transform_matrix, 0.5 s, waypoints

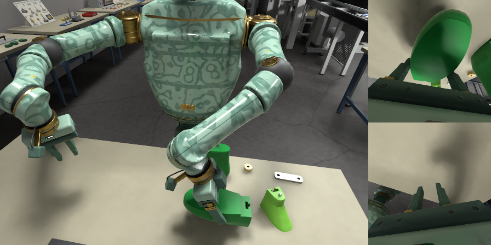R 510 -298 164, -25 -2 -97, 56 -82 -12, 32. L 545 147 77, -2 46 -89, -100 0 2, 85. Base. Camera 913 100 597, -81 -12 -58, -15 99 0
right matrix: 0.791 0.559 -0.247 0.510 0.572 -0.820 -0.023 -0.298 -0.216 -0.123 -0.969 0.164; gripper: 0.032
left matrix: -0.010 -1.000 -0.020 0.545 -0.888 0.000 0.460 0.147 -0.460 0.022 -0.888 0.077; gripper: 0.085
base: 0.000 0.000 0.000

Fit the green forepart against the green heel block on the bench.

right matrix: 0.566 0.824 -0.027 0.500 0.708 -0.469 0.528 -0.238 0.422 -0.318 -0.849 0.141; gripper: 0.068
left matrix: -0.048 -0.999 -0.014 0.539 -0.989 0.045 0.144 0.106 -0.143 0.021 -0.990 0.115; gripper: 0.075
